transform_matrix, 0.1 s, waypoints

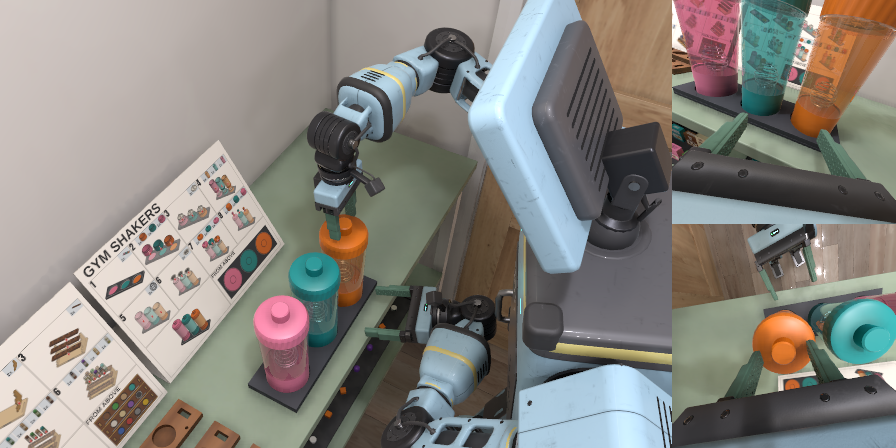R 407 -196 240, -9 2 -100, 23 97 0, 60. L 321 -130 56, 97 -4 -22, -4 -100 0, 96. Base. Camera 252 588 1106, 14 -66 -74, -98 -21 0
right matrix: -0.968 0.234 -0.086 0.407 0.233 0.972 0.020 -0.196 0.089 0.000 -0.996 0.240; gripper: 0.060
left matrix: 0.223 -0.037 0.974 0.321 -0.009 -0.999 -0.036 -0.130 0.975 0.000 -0.223 0.056; gripper: 0.096
base: 0.000 0.000 0.000

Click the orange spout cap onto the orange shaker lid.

right matrix: -0.966 0.246 -0.080 0.395 0.245 0.969 0.019 -0.198 0.083 -0.001 -0.997 0.271
left matrix: 0.225 -0.040 0.973 0.321 -0.010 -0.999 -0.039 -0.130 0.974 -0.001 -0.226 0.056
